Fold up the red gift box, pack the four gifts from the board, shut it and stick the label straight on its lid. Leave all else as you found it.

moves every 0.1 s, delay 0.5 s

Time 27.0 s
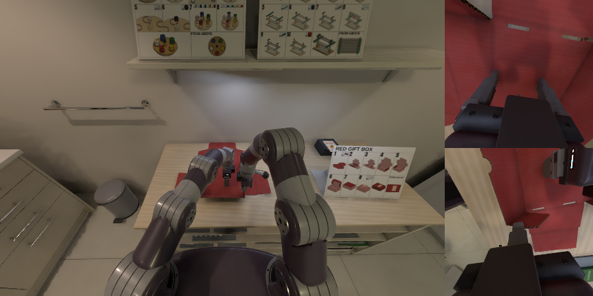C544 R528678355501600495502505600000e536565317 L507699384500600500498500400080e483605330

R500508501504500500500 L505454470499500483500
L511463462499500484500
L514474456499500486500
L513487458499501488500
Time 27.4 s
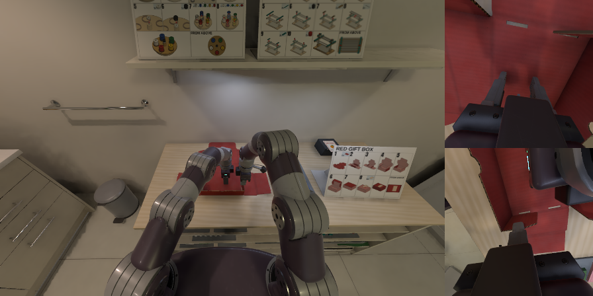C544 R528680363500600496502504600000e536570320 L505696382505600500498500400050e481599329

L510499465498501490500
L506515478498500494500
L503531491499500497488
L502530497
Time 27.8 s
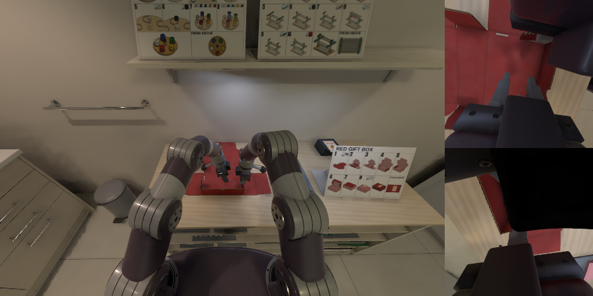C544 R528681365501600501502499600000e536570321 L507679370528596500498501400036e474577321

L500517499500500500472
L500506499
L500503499
R500504497499500500500 L500504499
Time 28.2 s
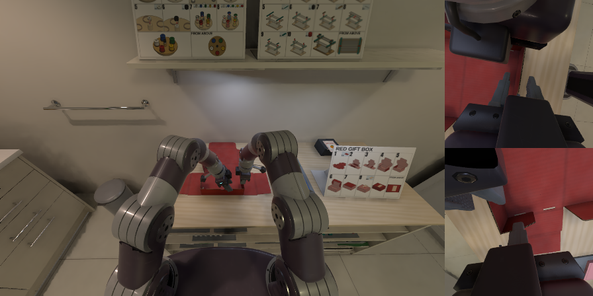C544 R528681366501600501502499600000e536570321 L511678356541591499498500400036e472572316

R500501500
R501495513500500500500 L500506499
R501486532503500500500 L500508499
R501486545506500500500 L500509499
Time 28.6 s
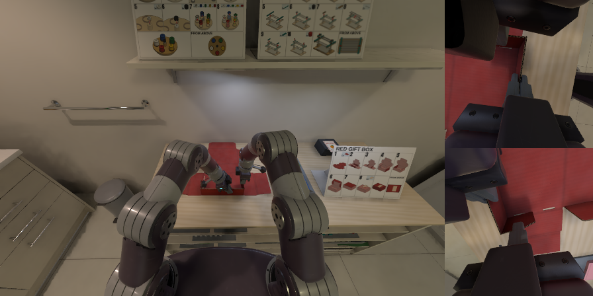C544 R528681365500600501502499600000e536570321 L511687356542591499498500400006e473578318

R501493552509500500500
R502499555511500500500
R503500555512500500500
R503500556512500500500
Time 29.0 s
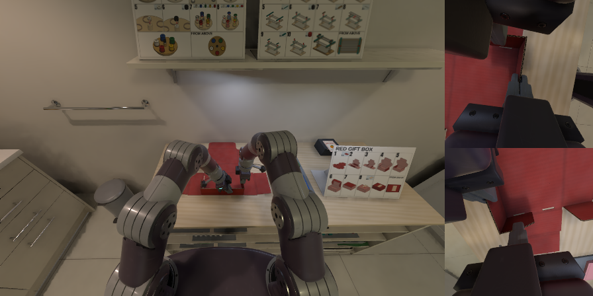C544 R528680368500600501502499600000e536571322 L511687356542591500498500400006e473578319

R503499556512500500500
R503508551511500499500
R502522542508500499500
R501523527505500500500
